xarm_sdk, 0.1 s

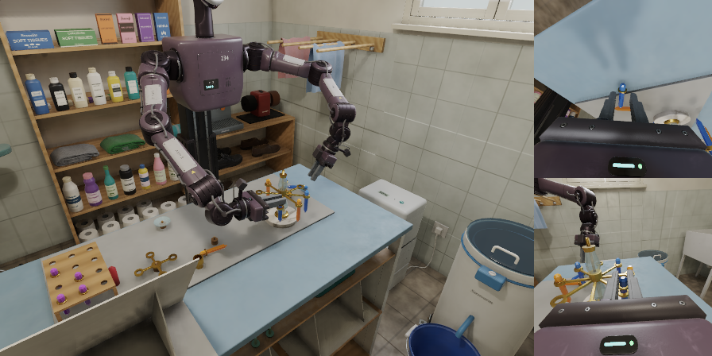R 649 -95 962, 15 99 -9, 99 -14 3, 14. L 505 205 883, -21 -41 -89, 89 -45 0, 25. Base. Camera 1290 -660 1521, -68 54 -49, 62 79 1
right.set_servo_cartesian([649.2, -95.2, 961.6, 158.1, -84.7, 103.5])
right.set_gripper_position(107)
left.set_servo_cartesian([505.0, 204.5, 883.0, -179.7, 27.1, 63.5])
left.set_gripper_position(189)
base.move(0.0, 0.0, 0.0)

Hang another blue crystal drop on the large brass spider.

right.set_servo_cartesian([649.6, -95.4, 950.9, 158.4, -84.6, 103.1])
right.set_gripper_position(51)
left.set_servo_cartesian([504.9, 204.5, 883.0, -179.7, 27.2, 63.5])
